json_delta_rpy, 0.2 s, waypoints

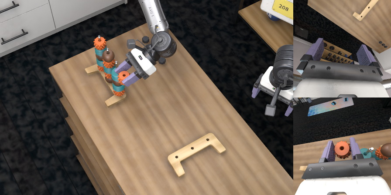R 601 -382 216, 82 -37 -42, -41 -91 0, 42. L 508 89 385, 0 0 -100, 0 -100 0, 94. Camera 1292 206 1516, -44 -31 -85, -58 81 0

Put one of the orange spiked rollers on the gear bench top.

{"right": {"position": {"x": 19.2, "y": 20.4, "z": -47.0}, "rotation": {"roll": 0.0, "pitch": 0.0, "yaw": 0.5}, "grip": 0.30}, "left": {"position": {"x": -0.1, "y": -0.2, "z": 0.0}, "rotation": {"roll": 0.0, "pitch": 0.0, "yaw": 0.1}}}
